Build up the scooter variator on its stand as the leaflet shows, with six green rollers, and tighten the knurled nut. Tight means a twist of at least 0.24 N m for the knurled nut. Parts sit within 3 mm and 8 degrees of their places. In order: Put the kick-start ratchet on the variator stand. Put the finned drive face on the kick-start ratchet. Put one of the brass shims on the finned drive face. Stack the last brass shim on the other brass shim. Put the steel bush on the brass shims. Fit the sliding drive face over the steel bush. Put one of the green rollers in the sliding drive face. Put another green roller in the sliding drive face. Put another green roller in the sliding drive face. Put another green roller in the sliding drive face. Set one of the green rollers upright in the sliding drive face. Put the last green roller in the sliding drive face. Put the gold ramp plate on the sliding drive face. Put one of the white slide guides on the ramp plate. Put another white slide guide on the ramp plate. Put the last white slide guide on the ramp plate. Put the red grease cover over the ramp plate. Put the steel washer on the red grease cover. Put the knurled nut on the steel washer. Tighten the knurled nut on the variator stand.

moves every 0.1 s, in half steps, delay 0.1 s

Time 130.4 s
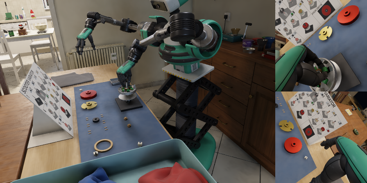C525 R417578578500600500439500421096t515488623i524605625m506606626r490540566l479539560e478556662 L476613516507600495595495531002t515465624i516442626m507455563r490457556l478458551e540534458

R501512484t500511501i500488501m500488500 Lt500501500i500501500
R504524466t500513501i500488501m500489500 Li500499500
R505538446500502500500t500512500i500490500m500489500 Lt500502500i500499500
R506550434500504500500t500512500i500490500m500488500 Li499498500
R509556426t500512500i500490500m500488500 Lt500502500i499497500
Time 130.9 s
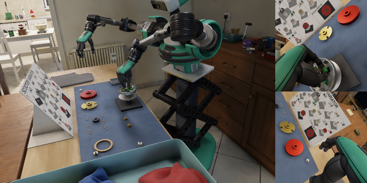C525 R417583572500600500438500421074t515503625i524591626m506593626r490540566l479539560e475554660 L476613516507600495595495531005t515468625i516441626m507455563r490457556l478458551e540534458

R508556423499502502500t500512500i500490500m500488500 Lt500502500i499496500
R508556423499504502500t500510500i500489500m500489500e465472455 Li499496500
R508556423t500502499i500499499m500498499r500500499l500500499e464470449 Li499496500
R508556423497504501500t500504499i500498499m500497499r500500497l500500497e465472445
R507558422t500501500i500497500m500498500r499500500l500499500e460490437 L500494500
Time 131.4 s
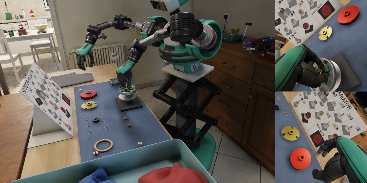C525 R419598552500600500436500423042t515519624i524576626m506576625r490540566l479539560e466547649 L476613516507600495595495531008t515469624i515438626m507455563r490457556l478458551e540534458

R507556422499502502500i500496500r499500500l500500501e460502434 L500488500i500497500
R508556423499504502500t500503500i500496500m500497500r500501498l500501499e463500429 L502474497i500499500
R508554423t500501500i500499500m500499500r500500501l500501500 L505454489i500501500
R508556423l500500501 L513444470m500501505r500502504l500502504
R509556422499504502500t500499500 L524442444502502501500m500501504r500501504l500501503
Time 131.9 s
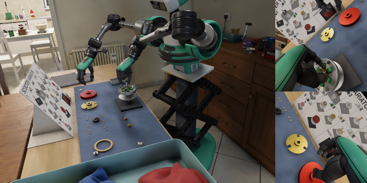C525 R420613532500600500434500425036t515521624i524573625m506573625r490541564l479540558e456545630 L477608515507600495595495531010t515470625i515435626m507455563r490457556l478458551e543532457

R508556423 L533448419m499501508r500502507l501502506
R507552425497504501500e483516421 L541458400502504504500l501501503e620512448
R505542438 L545466390m500499504r500500503l500500503e631524453
R505530457 L547468387502504501500m500500502r500500502l500500502e631538463
R501516477 L544470388502504501500i500501500m500500502r500500502e625546476
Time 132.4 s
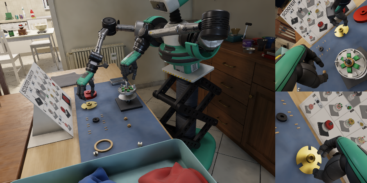C525 R422627512500600499432500427037t515521624i524573625m506573625r490540566l478539560e451549610 L485595493505600496596497529009t515470625i515436626m506457572r490459563l478460557e570534444

L544470388502504501500e620550487
R500502500 L544470388501504503500m500500502r500500502l500500501e608554498
L544468388501504503500e595552506
L546470386502504501500e581548512
L546470386502504501500
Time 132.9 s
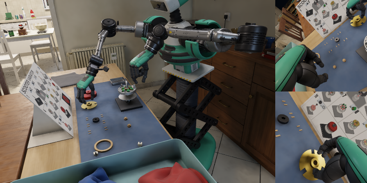C525 R423630509500600499432499427038t515521624i524573625m506573625r490540566l478539560e451551606 L497587463502600498597499525008t515470625i515437626m506457574r490459566l478460559e600547442

L543470389502504501500
L543472394502504501500
L536476411
L525482437499502502500
L512490465
